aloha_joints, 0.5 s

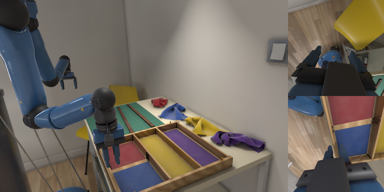R joints 46 -4 117 0 -112 -136, 303 -447 878, 1 0 -100, 100 0 1, 24. L joints 69 18 95 0 -112 -1, 245 639 905, 0 1 -100, 92 -39 -1, 94. Torso joints 713. Base. Camera 195 -1021 1286, 37 88 -31, 91 -41 -7
[1.197, 0.307, 1.652, -0.005, -1.952, -0.026, 1.00, 0.805, -0.066, 2.033, 0.003, -1.960, -2.372, 0.26, 0.713, 0.000, 0.000, 0.000]

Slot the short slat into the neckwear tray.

[1.197, 0.307, 1.652, -0.005, -1.952, -0.026, 1.00, 0.511, -0.167, 2.130, 0.005, -1.958, -2.077, 0.26, 0.713, 0.000, 0.000, 0.000]
